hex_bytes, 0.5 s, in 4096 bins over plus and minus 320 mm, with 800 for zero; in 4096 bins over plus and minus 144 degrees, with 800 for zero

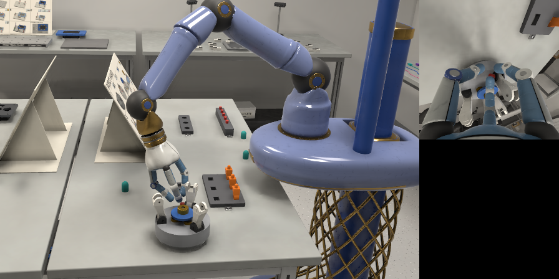R -58 632 1116, 37 92 -11, 89 -38 -26, 21, tips 0 -18 147, 16 9 147, -15 11 147. Base. Camera 1526, 2 39 92, 100 -4 0

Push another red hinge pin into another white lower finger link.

8018127C9800800800DAE8008008008008008008007EB7FF800800800
